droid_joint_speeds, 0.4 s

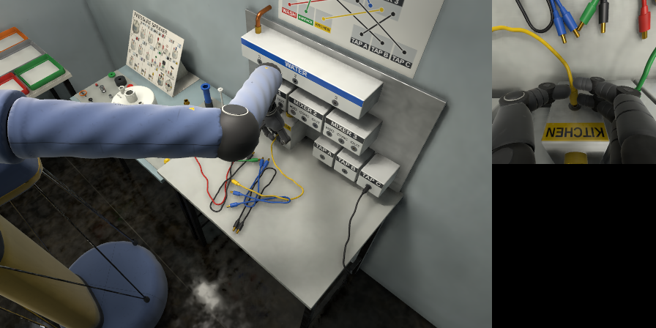R joints 75 36 -101 76 -58 -15 38, 903 -290 878, 21 -1 -98, 1 100 -1, 6, tips 0 -16 158, 15 7 160, -15 16 161. Torso joints 929. Base. Camera 254 -970 1961, 35 49 -80, 76 -64 -6

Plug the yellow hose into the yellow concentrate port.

[0.00, -0.01, 0.00, -0.02, 0.00, 0.01, -0.01, 1.00, 0.000, 0.000, 0.000, 0.000, 0.000, 0.000, 0.000, 0.000, 0.000, 0.000, 0.000, 0.000, 0.000]
